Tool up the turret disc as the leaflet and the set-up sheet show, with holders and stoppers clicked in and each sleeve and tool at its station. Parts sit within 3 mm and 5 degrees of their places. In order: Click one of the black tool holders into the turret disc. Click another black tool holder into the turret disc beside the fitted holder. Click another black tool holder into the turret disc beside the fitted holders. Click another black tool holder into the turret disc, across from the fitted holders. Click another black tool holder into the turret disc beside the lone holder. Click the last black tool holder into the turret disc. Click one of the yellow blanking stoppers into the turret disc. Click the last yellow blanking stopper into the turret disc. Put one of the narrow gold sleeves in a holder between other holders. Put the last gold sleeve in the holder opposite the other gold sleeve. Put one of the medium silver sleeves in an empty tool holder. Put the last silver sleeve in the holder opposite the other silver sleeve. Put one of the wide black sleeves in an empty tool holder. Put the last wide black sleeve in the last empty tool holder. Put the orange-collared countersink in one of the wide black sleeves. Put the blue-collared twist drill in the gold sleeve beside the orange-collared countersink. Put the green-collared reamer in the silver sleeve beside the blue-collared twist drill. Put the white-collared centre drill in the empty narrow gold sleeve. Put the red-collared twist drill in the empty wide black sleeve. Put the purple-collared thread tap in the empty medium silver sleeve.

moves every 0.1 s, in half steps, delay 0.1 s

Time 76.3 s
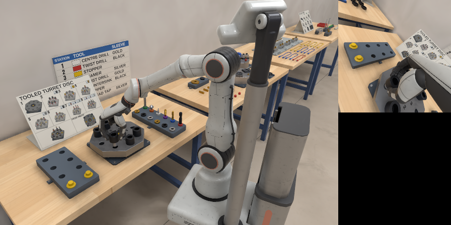C530 R437678509500600500402500520036t521538676i534596678m509596678r486561579l469560573e545567455

R502518500
R502524500
R502528500
R502524500
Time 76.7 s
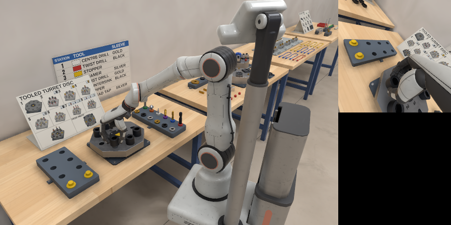C530 R437684509500600500402500520036t521538676i534596678m509596678r486561579l469560573e542567457

R502514500
hold
hold
R502512500
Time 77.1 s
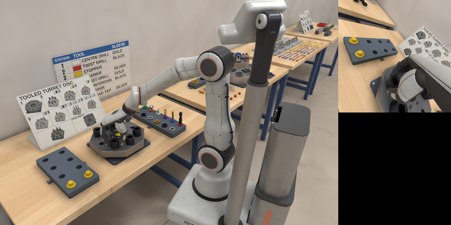C530 R436686509500600501402500520036t521538676i534595678m509595678r486561579l469560573e541567457

R502522500
R504530499
R504536499
hold
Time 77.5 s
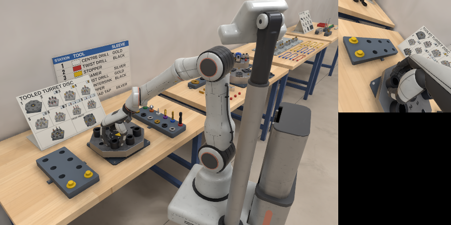C530 R436687510499600501402499520036t521537676i534594678m509594677r486561579l469560573e541567458

R504530497
R504516497
R504502497
R504492497
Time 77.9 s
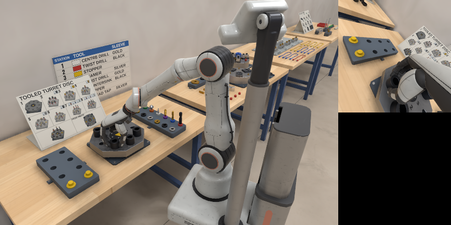C530 R436687510499600501402499520036t522537676i534594678m509594677r486561579l469560573e541567458

R504484499
R504482499
hold
Rt504541485m499479491
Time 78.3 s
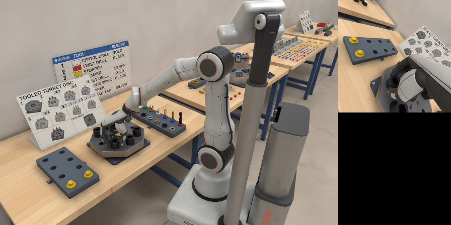C530 R437686510500600501402500520036t522538676i534595678m509595678r486561579l469560573e542567457

Rm499480492
R502486500t503531490i497482495m500485494
R502488500t501511498i499494499m500495499
Rt500499500i500501500m501500500
R502490500t500499500i500501500m500501500
Rt500498499i500501499m500501499
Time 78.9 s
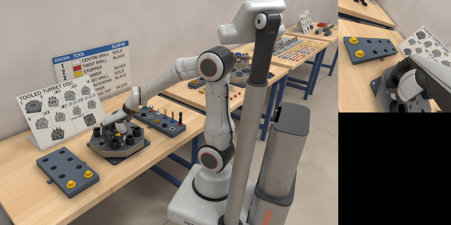C530 R437685509500600501402500520040t522535676i534598679m509597678r486561579l469560573e542567457

R502490500i500502499m500501499
R502482500t500494500i500505500m500505500r500499502l500499502
R502470500i499507500m500508500l500500504
R502462500i499504500m500506500r500497508l500498505
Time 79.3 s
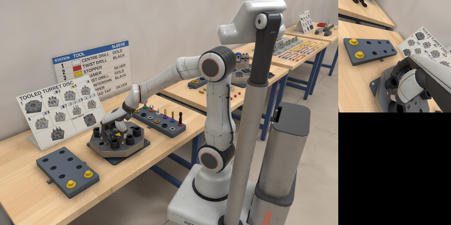C530 R437682509500600501402500520050t522531676i534603678m509603678r486560581l468559574e544567456

R500456500i500501500m500501500r500498506l501497508
R500458500i500499500m500498500
R500470500r500500503l501498504
R502482500t500501500r500500503l501500502
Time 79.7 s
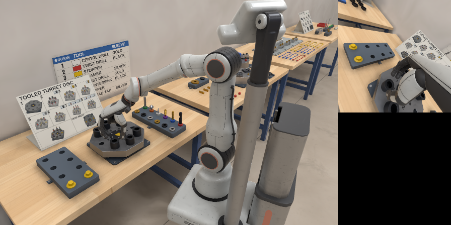C530 R437673509500600501402500520053t521529676i534604678m509603678r486558588l469556582e547567454

R502490500r500500503l501500502
Rr500500503l501500502
Rr500500503
hold
